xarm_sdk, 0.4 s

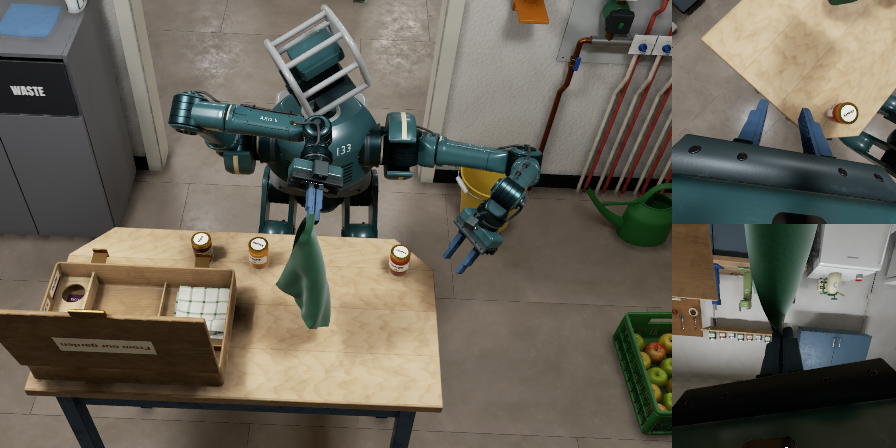R 499 -3 398, 97 -1 -26, -7 95 -30, 2. L 437 327 190, 27 -46 -85, -87 -50 0, 40. Base. Camera 1552 27 1586, -66 1 -75, -2 100 3
right.set_servo_cartesian([498.8, -3.5, 397.9, -130.5, 66.7, -129.0])
right.set_gripper_position(14)
left.set_servo_cartesian([437.0, 327.5, 190.4, 180.0, -32.2, -60.0])
left.set_gripper_position(309)
base.move(0.0, 0.0, 0.0)

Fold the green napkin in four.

right.set_servo_cartesian([498.9, -2.0, 399.1, -178.2, 71.8, -179.2])
right.set_gripper_position(0)
base.move(0.0, -0.2, 0.0)
